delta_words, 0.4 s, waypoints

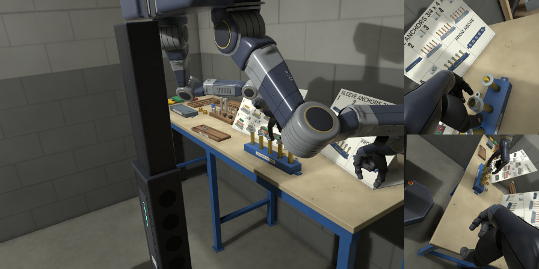R 439 452 728, 0 100 0, -35 0 94, 23, tips 16 20 124, 15 73 125, 7 43 74, -10 41 66, -21 39 60. L 287 468 1124, -1 100 0, -98 -1 18, 25, tips 15 -19 124, 15 -75 125, 6 -43 74, -10 -40 66, -21 -39 59. Base. Camera 595, -3 35 93, 100 8 0

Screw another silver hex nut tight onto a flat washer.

R near 1 tipaway 0 close 1t500500500i500500500m500500500r500500500l500500500 L away 1 tipaway 1 ccw 42 close 5t501495499i501505499m500500500r500500500l500500500 B500500500
